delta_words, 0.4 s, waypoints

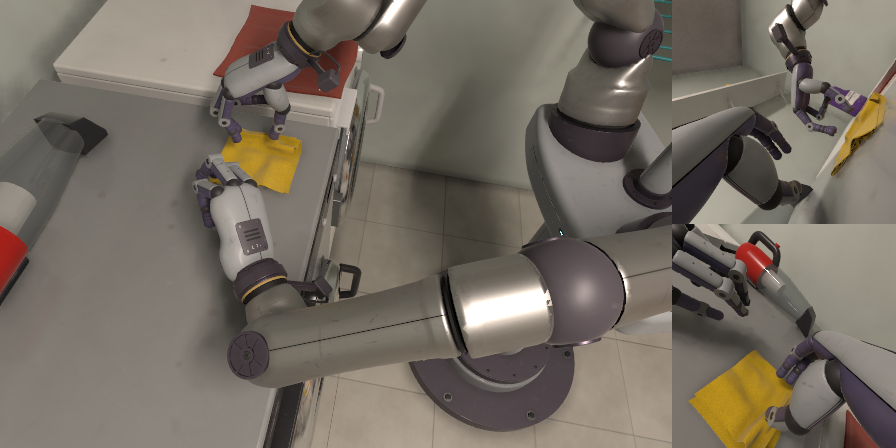R -104 523 527, -6 100 -1, -99 -6 -8, 42, tips 17 21 137, 25 79 138, 6 80 138, -11 31 88. L -146 508 385, -63 44 64, 1 83 -56, 40, tips 17 -23 137, 25 -80 138, 6 -80 138, -11 -31 88. Camera 574, 4 83 56, 100 -5 0

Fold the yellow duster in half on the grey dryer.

R right 11 up 5 near 18 cw 8 close 25t500513500i499487500m500487500r500500500 L right 0 tipaway 0 open 1t500501499i500500500m500500500r500500500
